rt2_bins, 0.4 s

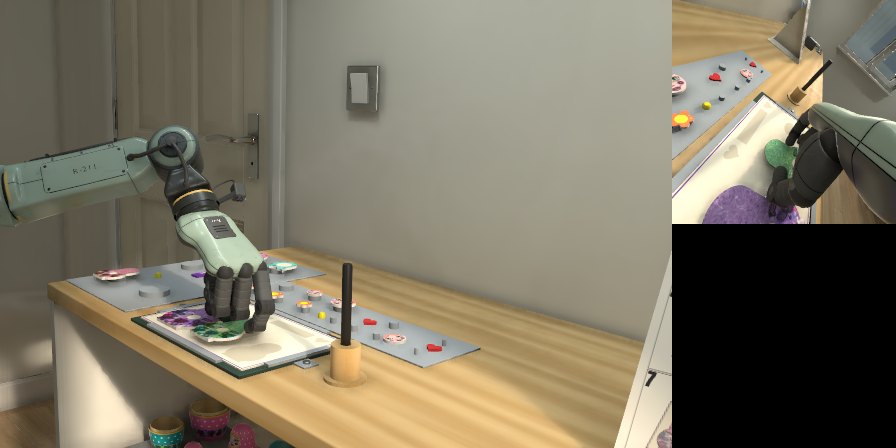R 370 -499 813, -1 -1 -100, -34 -94 1, 24, tips 22 27 129, 22 86 131, 8 54 76, -14 51 67. Camera -414 -1090 1140, 86 48 -18, 49 -87 3

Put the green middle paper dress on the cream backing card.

0 128 128 125 128 128 128 235 128 128 128 128 128 128 128 128 128 128 128 128
